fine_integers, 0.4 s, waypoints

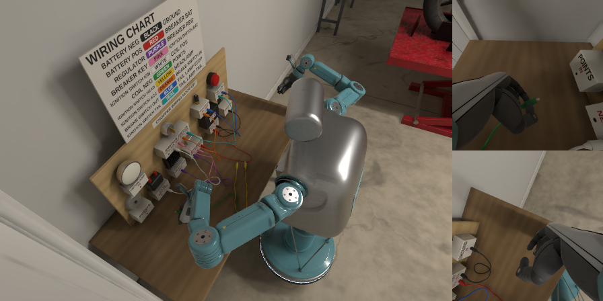R 393 -457 967, 44 80 -41, 9 -49 -87, 10, tips 17 29 107, 18 65 108, 7 43 74. L 506 366 855, 64 -17 -75, 30 -85 44, 2, tips 18 -34 106, 19 -57 107, 7 -44 65. Base. Camera 15 678 1927, 35 -52 -78, -87 -49 -6
39253,-45745,96725,-20236,1891,-5292,1014,1746,2905,10653,1767,6514,10769,659,4325,7434,50600,36570,85547,25870,6253,8821,156,1831,-3428,10589,1862,-5749,10734,661,-4418,6478,0,0,0

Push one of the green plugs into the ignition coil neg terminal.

39247,-45745,96691,-20238,1894,-5284,1030,1810,2855,10614,1738,6550,10756,659,4335,7367,54964,33803,85080,24994,3042,7670,0,1932,-3928,10390,1962,-5349,10534,661,-4518,6378,1,-3,0
